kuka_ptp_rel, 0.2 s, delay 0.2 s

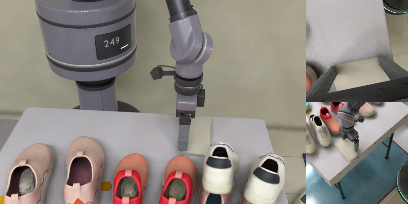R joints 7 63 82 -10 40 -61, 558 -63 667, 0 0 -100, -68 73 1, 104. Torso joints 45. Camera 1000 -561 1287, -59 52 -62, 65 76 1

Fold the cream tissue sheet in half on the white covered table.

PTP_REL {A1 0.12, A2 -1.02, A3 0.83, A4 -0.04, A5 0.15, A6 -0.17}
